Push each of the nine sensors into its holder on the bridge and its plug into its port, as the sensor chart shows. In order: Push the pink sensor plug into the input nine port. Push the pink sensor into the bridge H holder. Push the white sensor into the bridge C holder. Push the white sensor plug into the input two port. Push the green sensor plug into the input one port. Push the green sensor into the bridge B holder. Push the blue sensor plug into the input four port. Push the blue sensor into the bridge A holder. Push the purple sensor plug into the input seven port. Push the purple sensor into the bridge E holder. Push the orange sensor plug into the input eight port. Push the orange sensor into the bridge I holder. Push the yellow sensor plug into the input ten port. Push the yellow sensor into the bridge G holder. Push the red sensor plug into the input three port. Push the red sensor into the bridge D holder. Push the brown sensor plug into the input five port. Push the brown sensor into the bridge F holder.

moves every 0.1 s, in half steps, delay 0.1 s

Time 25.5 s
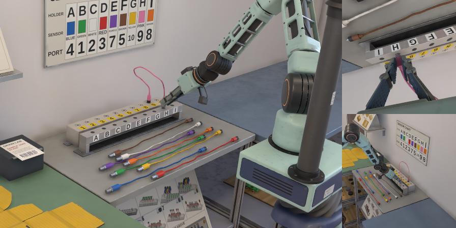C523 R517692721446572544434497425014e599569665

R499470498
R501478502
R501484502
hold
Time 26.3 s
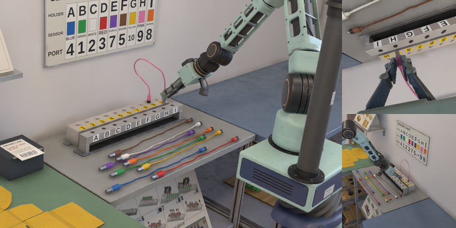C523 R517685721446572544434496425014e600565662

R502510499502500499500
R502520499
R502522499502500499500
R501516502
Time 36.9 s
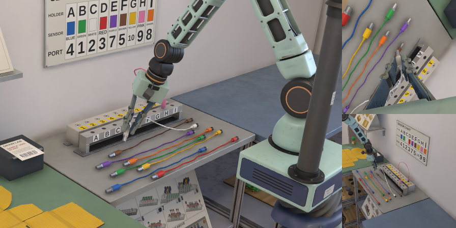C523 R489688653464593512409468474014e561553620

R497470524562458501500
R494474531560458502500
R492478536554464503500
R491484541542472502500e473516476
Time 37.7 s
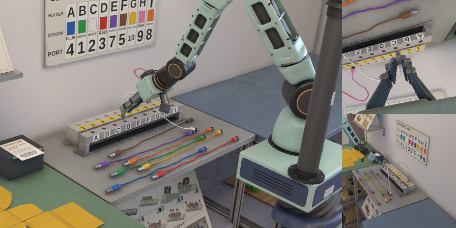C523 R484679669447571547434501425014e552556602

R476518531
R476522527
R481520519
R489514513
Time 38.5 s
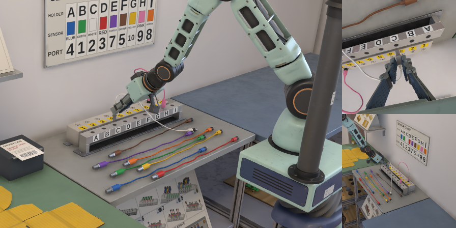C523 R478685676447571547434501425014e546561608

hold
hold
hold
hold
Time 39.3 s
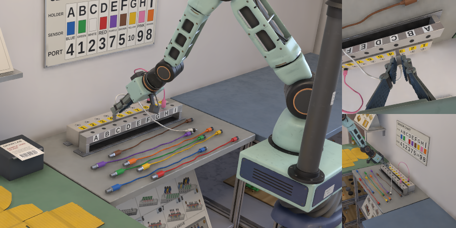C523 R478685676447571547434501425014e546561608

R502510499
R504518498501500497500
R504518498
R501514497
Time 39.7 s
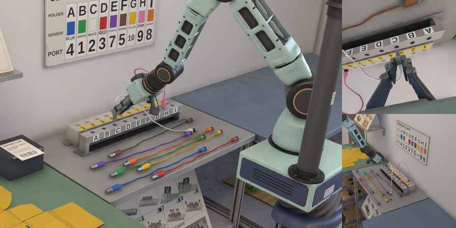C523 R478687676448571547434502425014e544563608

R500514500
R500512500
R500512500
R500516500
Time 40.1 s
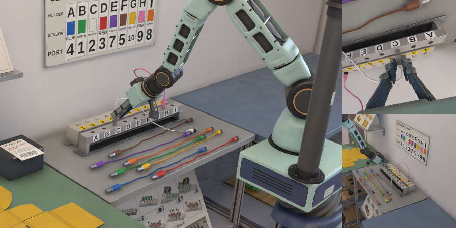C523 R479690676448571547434502425014e542564608

R501518502
R501520502
R502518499
R502524499
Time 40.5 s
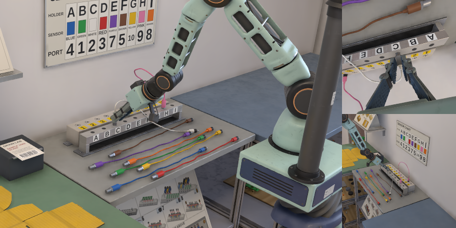C523 R479692676447570547434501425014e541566609

R502528499
R502530499
R504524498
hold
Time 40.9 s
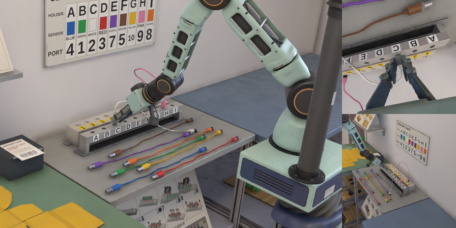C523 R479693676446569548434501425014e539567608

R502516499
R501506502
R501502502
R501496502
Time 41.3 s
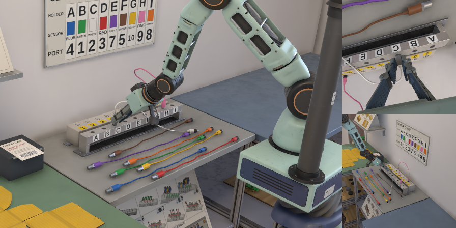C523 R478693676447570548434501425014e540566609

hold
hold
hold
hold
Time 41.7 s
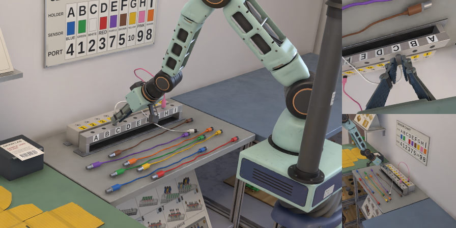C523 R478693676448571547434502425014e541566609

hold
hold
hold
R500500500500500500500
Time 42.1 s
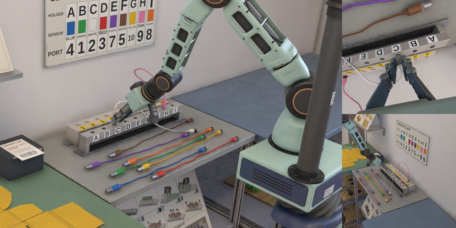C523 R478693676448572547434501425014e541566609

hold
hold
hold
R500500500500500500511
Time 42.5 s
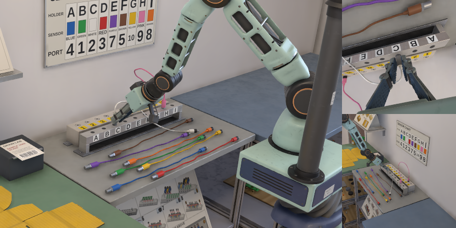C523 R478693676448572547434501425014e541566609

hold
hold
hold
R502500499
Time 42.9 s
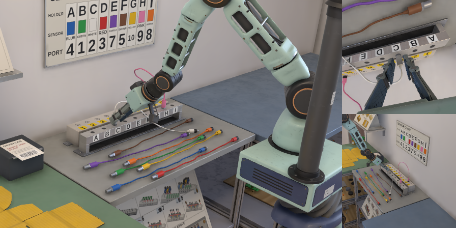C523 R478693676448572547434501425026e541566609

R506492494
R512482489
R522470481
R530462475
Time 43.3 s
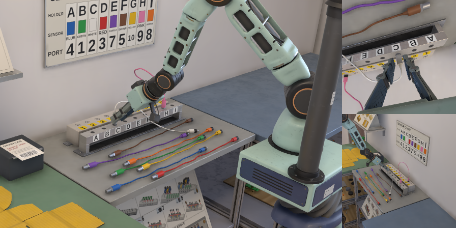C523 R480690674448572547434501425026e544562607

R530460475
R524466478
R516480487
hold
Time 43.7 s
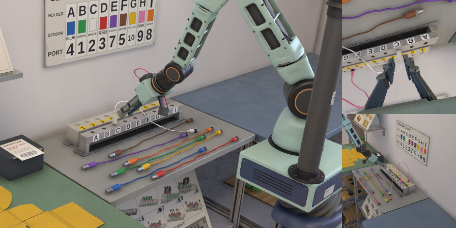C523 R486683670448572547434501425026e551557604

R500500500
hold
hold
hold
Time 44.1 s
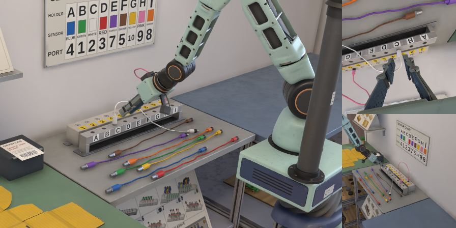C523 R487682669448572547434501425026e552556603

hold
hold
hold
hold
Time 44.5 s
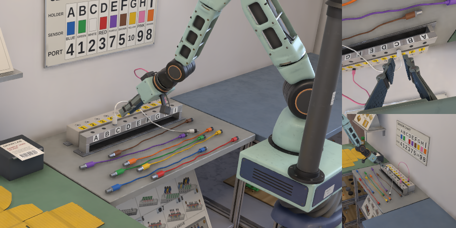C523 R486682669448572547434501425026e552556603

hold
hold
hold
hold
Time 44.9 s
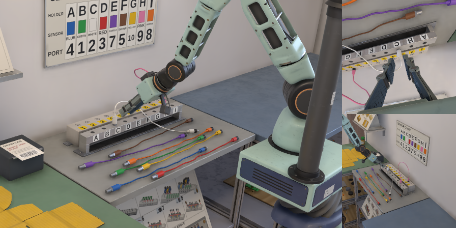C523 R486682669448572547434501425026e552556603

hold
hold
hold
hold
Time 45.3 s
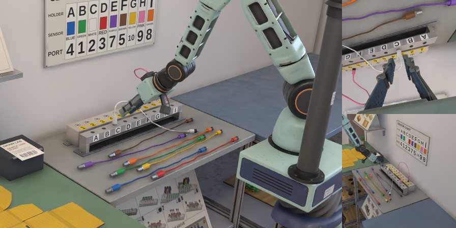C523 R486682669448572547434501425026e552556603

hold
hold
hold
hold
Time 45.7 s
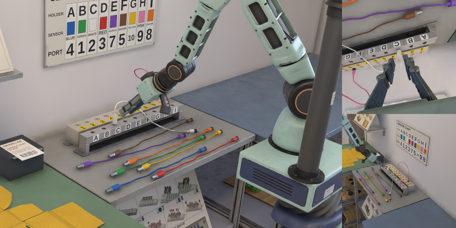C523 R486682669448572547434501425026e552556603

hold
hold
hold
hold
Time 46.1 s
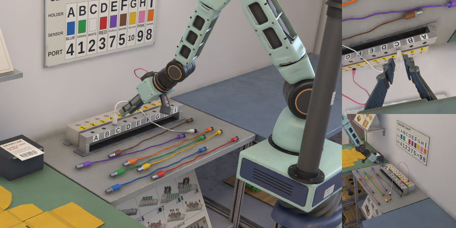C523 R486682669448572547434501425026e552556603

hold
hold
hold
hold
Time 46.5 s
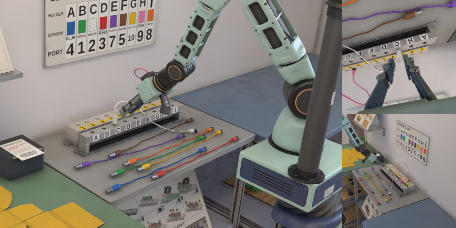C523 R486682669448572547434501425026e552556603

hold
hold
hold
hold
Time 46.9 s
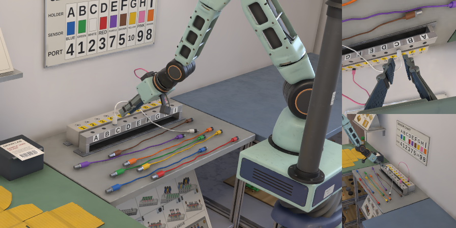C523 R486682669448572547434501425026e552556603

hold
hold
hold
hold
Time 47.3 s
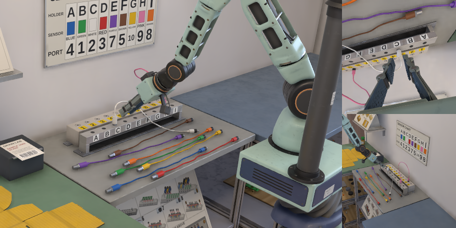C523 R486682669448572547434501425026e552556603

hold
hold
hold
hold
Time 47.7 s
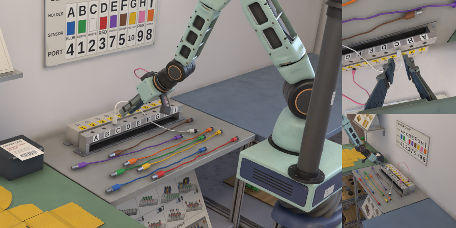C523 R486682669448572547434501425026e552556603

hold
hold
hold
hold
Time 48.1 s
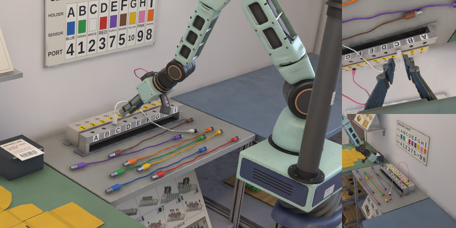C523 R486682669448572547434501425026e552556603

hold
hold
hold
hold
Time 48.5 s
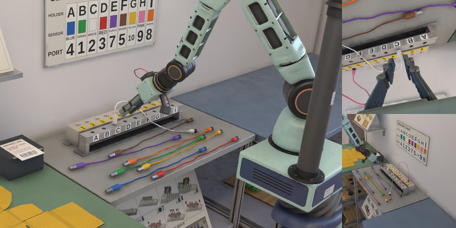C523 R486682669448572547434501425026e552556603

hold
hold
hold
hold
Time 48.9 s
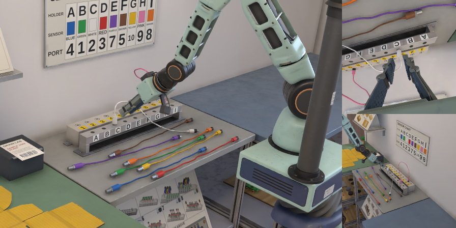C523 R486682669448572547434501425026e552556603

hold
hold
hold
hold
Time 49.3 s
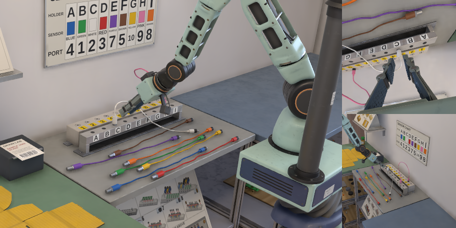C523 R486682669448572547434501425026e552556603

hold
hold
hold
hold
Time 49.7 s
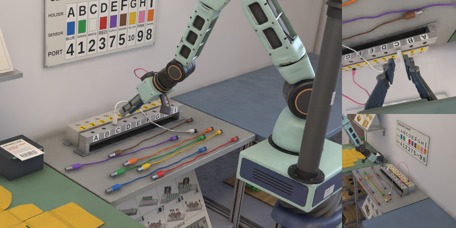C523 R486682669448572547434501425026e552556603

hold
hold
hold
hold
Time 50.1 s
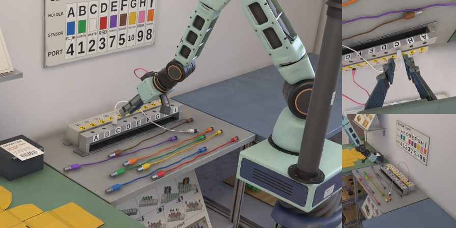C523 R486682669448572547434501425026e552556603

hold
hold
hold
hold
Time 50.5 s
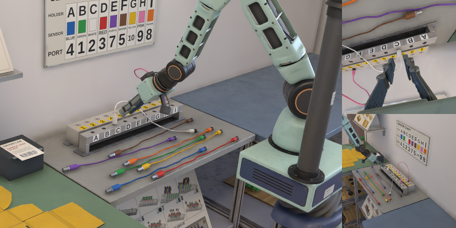C523 R486682669448572547434501425026e552556603

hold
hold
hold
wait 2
R518492504497492486505
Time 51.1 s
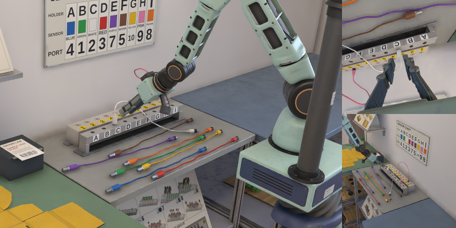C523 R486682669448572547434501425026e552556603

R537486510495484471500
R554488523493480463500
R559498534492478456500
R562502544491478455500
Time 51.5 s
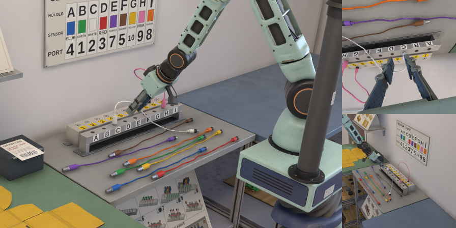C523 R495680672460584538445512417031e562550612

R561504546491478455500
R559506546491478455500
R556510545491476455500
R556514545490476456500
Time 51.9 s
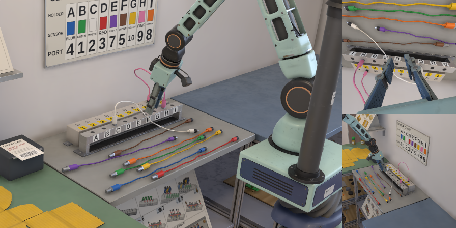C523 R508681682486595528467522408031e565552625

R556518545491478455500
R553520544491478455500
R552520545492478456500
R552524545494478455500
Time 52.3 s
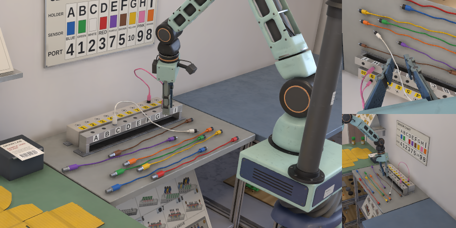C523 R519684690511597521488522403031e560558632

R551528543493476454500
R547532541493476454500
R547536541494478455500
R543542538494478455500
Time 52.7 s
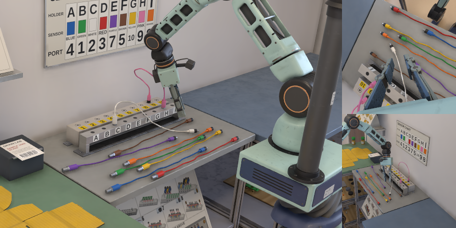C523 R530690700539590520512516402031e550570640

R533544532492478456500
R520542521493480463500
R510534510495484471500
R504518503499490485500
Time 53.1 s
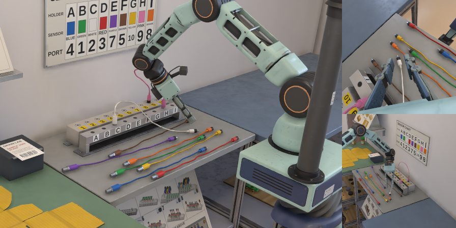C523 R537700707564573523532502405031e538590646

R500506500
hold
hold
R482516496500500500491
